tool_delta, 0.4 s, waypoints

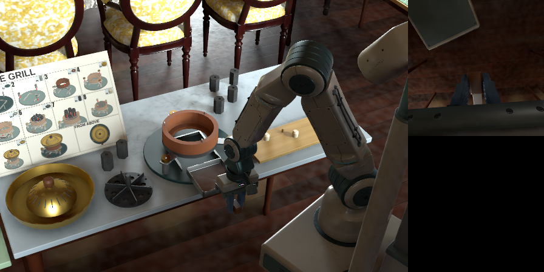R 126 1224 1184, 0 100 -1, -90 0 -45, 22. Base. Camera 1259, 2 63 77, 100 -3 0

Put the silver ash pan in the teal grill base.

R392500504501497502478 B500500500
